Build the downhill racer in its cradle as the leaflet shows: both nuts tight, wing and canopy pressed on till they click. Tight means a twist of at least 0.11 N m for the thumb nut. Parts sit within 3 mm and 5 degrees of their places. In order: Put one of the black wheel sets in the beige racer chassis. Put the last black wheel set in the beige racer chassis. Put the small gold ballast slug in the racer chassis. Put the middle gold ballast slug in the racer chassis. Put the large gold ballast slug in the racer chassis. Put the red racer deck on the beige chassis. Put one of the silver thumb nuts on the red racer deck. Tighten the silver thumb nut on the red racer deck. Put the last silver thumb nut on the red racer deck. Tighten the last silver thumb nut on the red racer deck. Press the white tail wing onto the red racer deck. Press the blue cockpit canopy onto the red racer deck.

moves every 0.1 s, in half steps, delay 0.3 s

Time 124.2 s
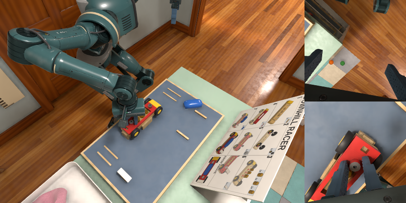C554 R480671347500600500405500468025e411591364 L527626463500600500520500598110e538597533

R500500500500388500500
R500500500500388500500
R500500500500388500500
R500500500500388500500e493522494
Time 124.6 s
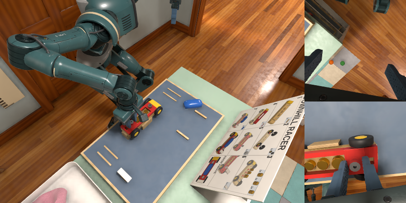C554 R480671347500600500460500408025e409595363 L527626463500600500520500598110e538597533

R500500500500388500500
R500500500500386500500
R501500498500386500500
R500500500500388500500
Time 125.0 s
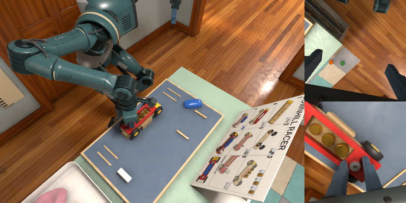C554 R480671347500600500541500409025e408599361 L527626463500600500520500598110e538597533

R500500500500388500500
R499500502500388500500
R500500500500388500500
R500500500500388500500
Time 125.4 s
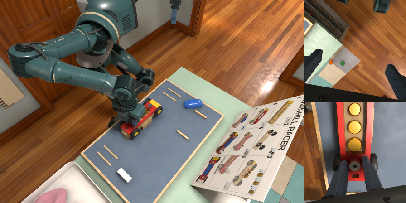C554 R480671347500600500595500470025e407601361 L527626463500600500520500598110e538597533

R500500500500388500500
R500502500500396500500e497518495
R500502500500434500500
R500500500500476500500
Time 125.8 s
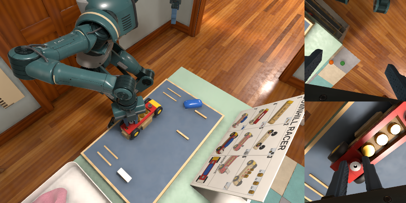C554 R480671347500600501587500550025e407603361 L527626463500600500520500598110e538597533

hold
R500500500500500500486
hold
hold
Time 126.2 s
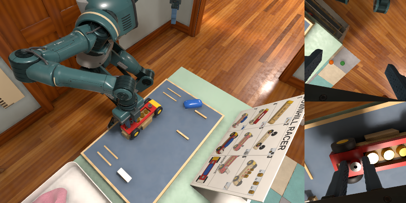C554 R480671347500600501568500573025e407605360 L527626463500600500520500598110e538597533

hold
R498500499500508500500
R498500499500546500494
R498500499499588502500
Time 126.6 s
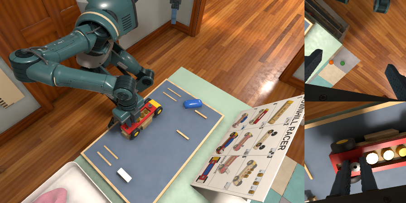C554 R480671347500600501568499573016e407605360 L527626463500600500520500598110e538597533

R498500499499610502500
R498500499500614500500
R498500499500614500500
R500500500500612500500
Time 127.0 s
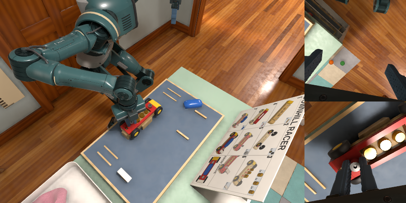C554 R480671347500600501596500528016e407603360 L527626463500600500520500598110e538597533

R500500500500612500500e502494501
R499500498500614500500
R499500498500612500500
R500500500500612500500
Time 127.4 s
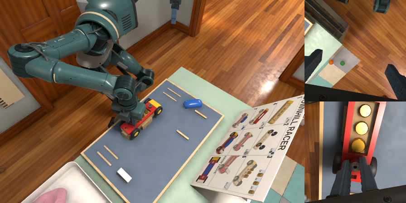C554 R480671347500600500585500447016e407601361 L527626463500600500520500598110e538597533

R500500500500612500500
R500500500500614500500
R500500500500614500500
R500500500500612500500e503490503
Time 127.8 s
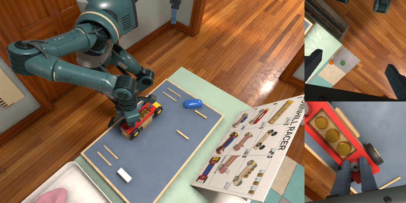C554 R480671347501600500518500402016e408598362 L527626463500600500520500598110e538597533

R500500500500612500500
R500500500500612500500
R498500499500612500500
R498500499500612500500
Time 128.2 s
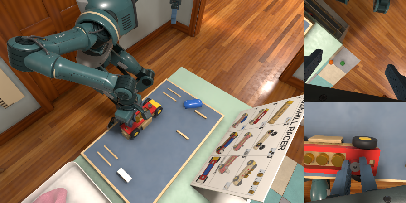C554 R480671347500600500439500421016e409595362 L527626463500600500520500598110e538597533

R498500499500612500500
R498500499500614500500
R500500500500614500500e511480507
R500500500500612500500
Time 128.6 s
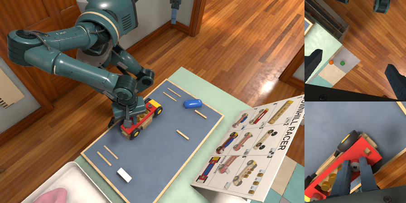C554 R480671347500600499400500492016e411590364 L527626463500600500520500598110e538597533

R500500500500612500500
R500500500500612500500
R500500500500612500500
R500500500500606500500e516474510
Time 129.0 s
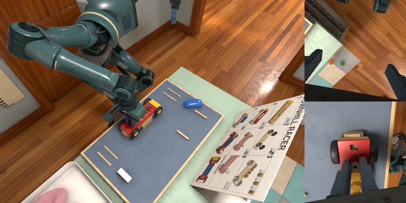C554 R480671347500600500427500569016e414585366 L527626463500600500520500598110e538597533

R500500500500566500500
R500500500500524500500
hold
hold
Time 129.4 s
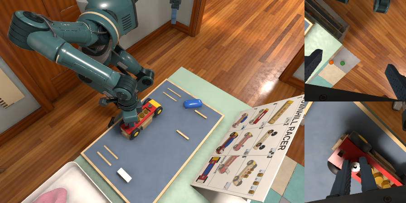C554 R480671347499600500489500599016e417580368 L527626463500600500520500598110e538597533

R500500500500500500515
R500500500500500500509
hold
hold
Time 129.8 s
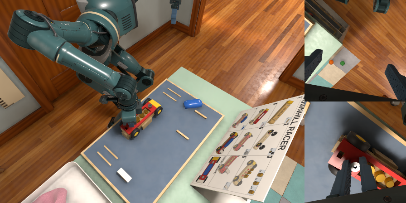C554 R480671347499600500491500600019e418580368 L527626463500600500520500598110e538597533

R500500500500492500500
R498500499500456500500
R498500499500418500500
R500500500500400500500
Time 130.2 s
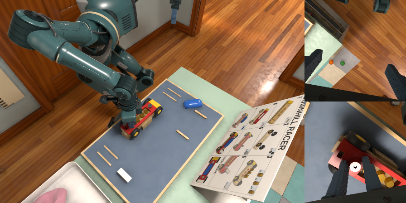C554 R480671347499600500488500599025e417580368 L527626463500600500520500598110e538597533

R500500500500396500500
R500500500500396500500
R500500500500396500500
R500500500500396500500
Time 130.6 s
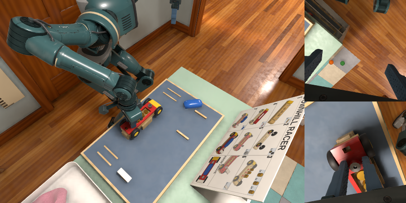C554 R480671347500600500429500570025e414585366 L527626463500600500520500598110e538597533

R500500500500396500500
R502500501500396500500e490528491
R501500498500396500500
R500500500500396500500
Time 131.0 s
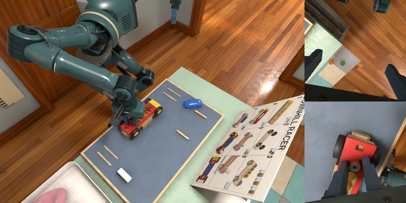C554 R480671347500600500400500500025e411590364 L527626463500600500520500598110e538597533

R500500500500396500500
R500500500500396500500
R500500500500396500500
R500500500500396500500
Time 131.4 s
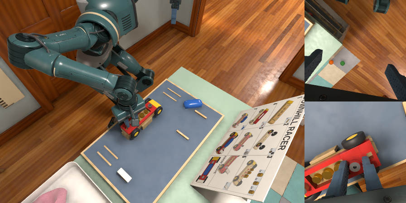C554 R480671347500600500428500430025e410594363 L527626463500600500520500598110e538597533

R500500500500396500500
R501500498500396500500
R500500500500396500500
R500500500500396500500
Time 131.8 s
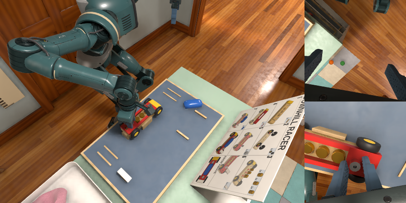C554 R480671347500600500498500400025e409597362 L527626463500600500520500598110e538597533

R500500500500396500500e495518495
R500500500500396500500
R500500500500396500500
R499502502500396500500
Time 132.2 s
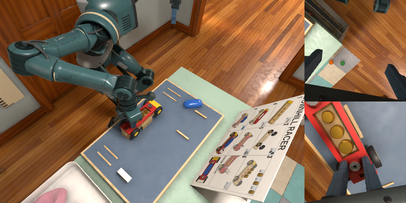C554 R480671347500600500568500427025e408600361 L527626463500600500520500598110e538597533

R500502500500404500500
R500500500500440500500
R500500500500478500500
hold
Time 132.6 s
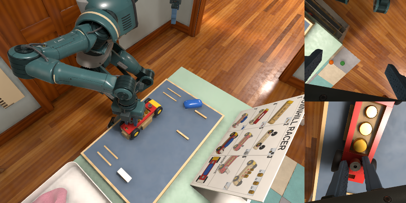C554 R480671347500600500600500494025e407602361 L527626463500600500520500598110e538597533

R500500500500500500486
hold
hold
hold
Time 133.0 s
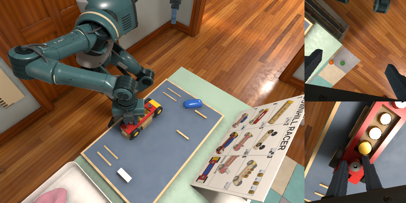C554 R480671347500600500600500504020e407602361 L527626463500600500520500598110e538597533

R500500500500508500500
R500500500500542500494
R500500500500580500500
R500500500500598500500e502496501
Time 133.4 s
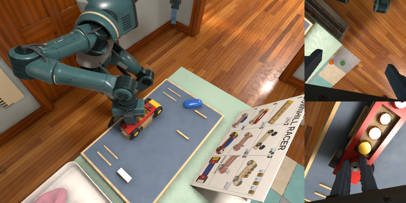C554 R480671347500600500600500502016e407602361 L527626463500600500520500598110e538597533

R500500500500602500500
R500500500500602500500
R500500500500602500500
R500500500500602500500
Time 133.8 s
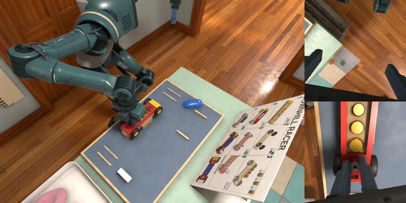C554 R480671347500600500580500440016e407601361 L527626463500600500520500598110e538597533

R500500500500602500500
R500500500500602500500
R500500500500602500500e503492503
R500500500500602500500
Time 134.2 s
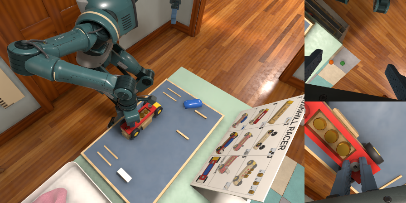C554 R480671347500600500526500403016e408599361 L527626463500600500520500598110e538597533

R502500499500602500500
R501500498500602500500
R501500498500596500500
R500498500500560500500
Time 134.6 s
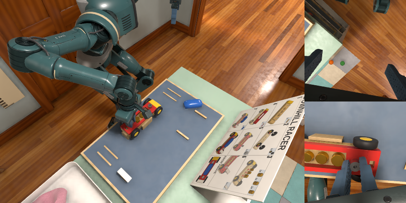C554 R480672347500600500444500417016e410595362 L527626463500600500520500598110e538597533

R500498500500522500500
hold
hold
hold
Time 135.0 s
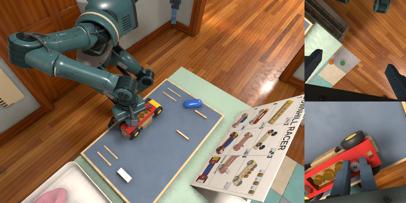C554 R480672347500600500413500450016e411593363 L527626463500600500520500598110e538597533

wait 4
R500498500500546500500e499496502
R499498502500592500500
R499498502500610500500
R499498502500612500500
R500498500500612500500e509478506
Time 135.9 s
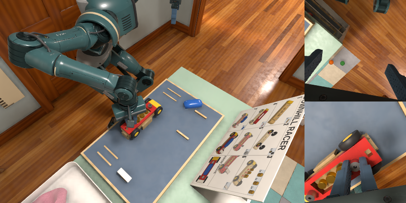C554 R480672347500600500402500481016e411592363 L527626463500600500520500598110e538597533

R500498500500604500500
R500498500500566500504
R500500500500526500500
hold
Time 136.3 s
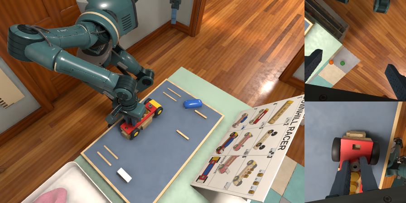C554 R480671347500600500418500557018e413587365 L527626463500600500520500598110e538597533

hold
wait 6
R501502498500500500515
R501502498500500500508
hold
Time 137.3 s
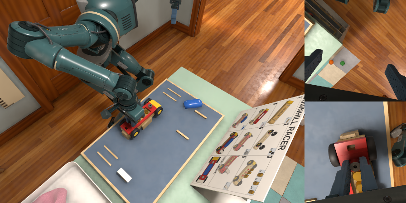C554 R480671347500600500425500566017e413586365 L527626463500600500520500598110e538597533

R499500502
hold
hold
hold
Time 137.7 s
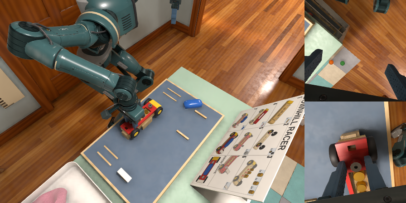C554 R480672347500600500425500566032e413586365 L527626463500600500520500598110e538597533

R500500500500500500504
hold
hold
R501488498
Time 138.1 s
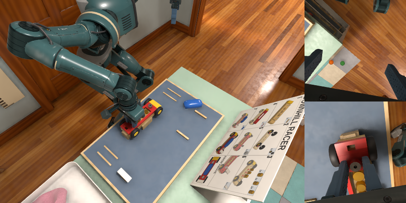C554 R480672347500600500425500566026e413586365 L527626463500600500520500598110e538597533

R501464496
R500454484500500500540
R498464460500500500540
R495482434500500500536
R490496412
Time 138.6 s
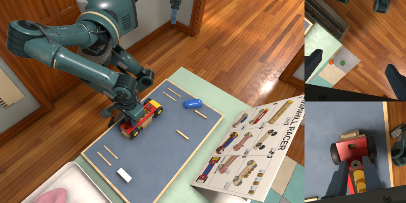C554 R480667347500600500425500566030e412585366 L527626463500600500520500598110e538597533

R490502400
R491504394
R491504394e527544468
R494502393498502501500
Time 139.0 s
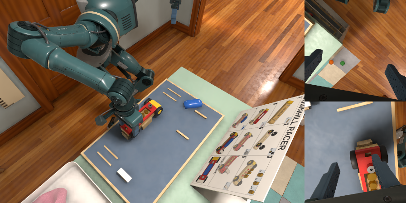C554 R479663331500600500425500566066e415588363 L527626463500600500520500598110e538597533

R495512403
R495532420
R496548447
R497556472
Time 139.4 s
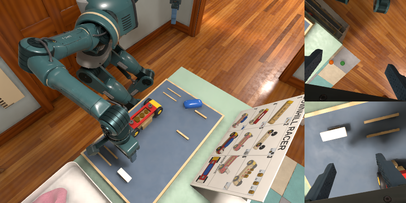C554 R477664309500600500426500567070e422598356 L527626463500600500520500598110e538597533

R498544491
R501522498
hold
hold
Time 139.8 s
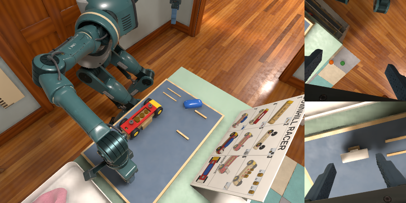C554 R476674299499600500426499567070e425606353 L527626463500600500520500598110e538597533

R500500500
R500506500
R500514500
R499522502
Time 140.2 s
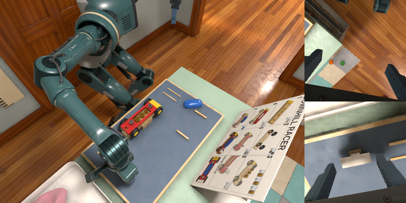C554 R476675299499600499426500567070e425606353 L527626463500600500520500598110e538597533

R499524502
R500518500
hold
R500502500
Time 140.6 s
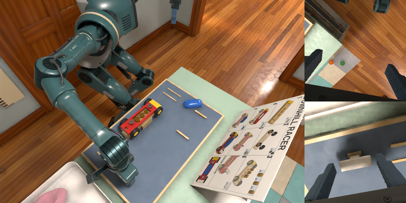C554 R476679299499600499426500567070e426607352 L527626463500600500520500598110e538597533

R500500500500500500479
hold
R502500501
hold
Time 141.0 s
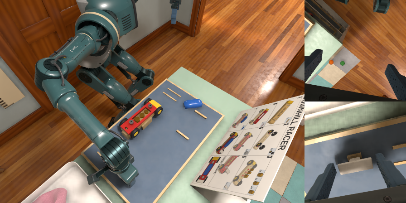C554 R476680299499600499426500567068e426607352 L527626463500600500520500598110e538597533

hold
hold
R500500500500500500493
R500500500500500500504
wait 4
R502472501
R501442502
R503422505501494498500
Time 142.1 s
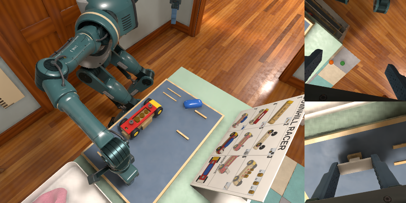C554 R476680299499600499426500567055e426608352 L527626463500600500520500598110e538597533

R502424509500482500500
R500444516500462500500
R497470528500440500500
R498488537502422501500
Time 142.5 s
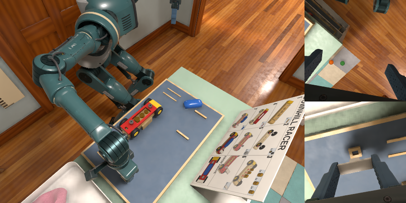C554 R477668300500600500424500564055e424602354 L527626463500600500520500598110e538597533

R500496539502414501500
R499500541500410500500e473498509
R499500543500408500500
R498500545500408500500
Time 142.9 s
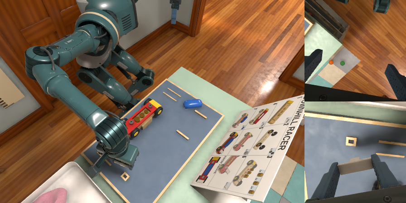C554 R476662306500600500402500522055e420599356 L527626463500600500520500598110e538597533

R498498545500408500500
R498498545500408500500
R498500545502408501500
R499500543502408501500
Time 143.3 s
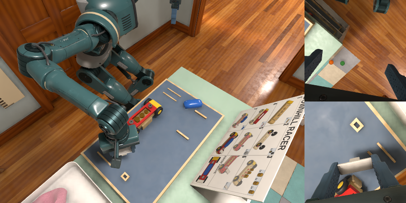C554 R476662316500600499411500455055e414597359 L527626463500600500520500598110e538597533

R499500543500408500500
R499500543500408500500
R500500546502408501500
R500500546502408501500
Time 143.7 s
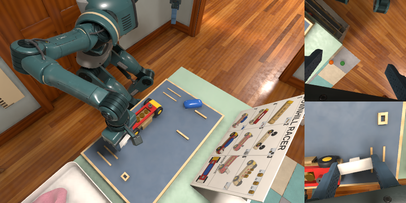C554 R476662325500600499460500409055e410597361 L527626463500600500520500598110e538597533

R499500543500410500500e482510505
R497500541500414500500e482514504
R498502537500422500500
R498514529502444501500
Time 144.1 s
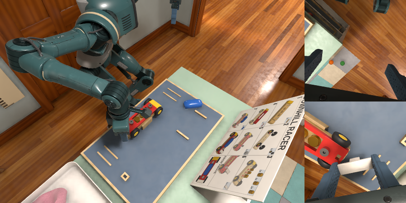C554 R476662335500600500527500404055e406598363 L527626463500600500520500598110e538597533

R498524516502468501500
R500522506500486500500
R501514502
R500506500
